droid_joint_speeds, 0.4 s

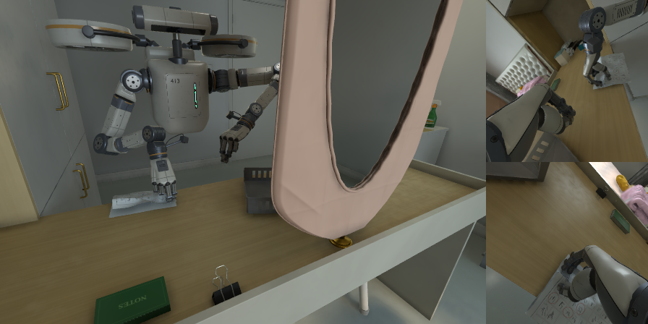R joints -4 29 -27 130 11 -91 35, 309 -130 21, -23 -1 -97, 97 6 -23, 25, tips 15 26 124, 24 67 125, 6 67 125, -10 41 63, -22 40 57. L joints 111 62 -143 130 31 -5 47, 350 76 140, 13 -27 -96, -43 85 -30, 0, tips 14 -40 123, 24 -47 125, 6 -49 124, -10 -42 60, -21 -40 54. Torso joints 562. Camera 1089 -229 438, -83 43 -36, 45 89 2

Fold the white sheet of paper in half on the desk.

[-0.15, -0.04, -0.03, 0.10, -0.25, 0.02, 0.20, 0.63, 0.000, -0.015, 0.000, 0.000, 0.016, 0.000, 0.000, 0.016, 0.001, 0.000, 0.000, 0.005, 0.002, -0.003, 0.002, 0.00, 0.00, 0.00, 0.00, 0.00, 0.00, 0.00, 1.00, 0.000, 0.000, 0.000, 0.000, 0.000, 0.000, 0.000, 0.000, 0.000, 0.000, 0.000, 0.000, 0.000, 0.000, 0.000, 0.000]
